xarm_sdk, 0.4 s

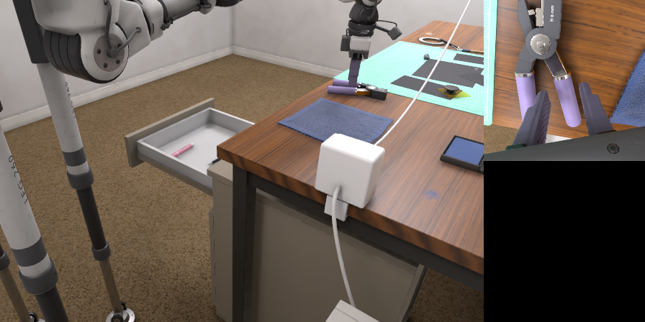R 849 292 799, 0 0 -100, -32 -95 0, 34. Camera 419 -675 1158, 11 84 -53, 99 -12 2
arm.set_servo_cartesian([848.6, 291.8, 798.8, -179.8, -0.1, -18.9])
arm.set_gripper_position(263)

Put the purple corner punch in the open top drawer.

arm.set_servo_cartesian([849.5, 291.6, 790.8, -179.9, 0.0, -18.2])
